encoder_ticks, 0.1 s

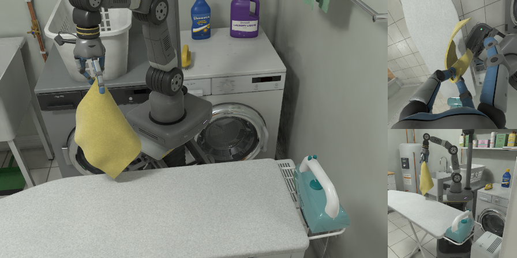R joints 84 2 71 0 98 -156, 53 -325 1260, 2 -16 -99, 31 94 -15, 0, tips 0 0 123, 75 0 121, 0 8 127, -75 0 122. Torso joints 230. Camera 891 -880 1816, -51 61 -61, 78 63 -3
3006,2067,2858,2049,3160,270,0,0,0,123,75,0,121,0,8,127,-75,0,122,230

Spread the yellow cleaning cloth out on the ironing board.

3010,2062,2863,2045,3159,221,0,0,15,113,76,0,121,0,-19,109,-76,0,122,230
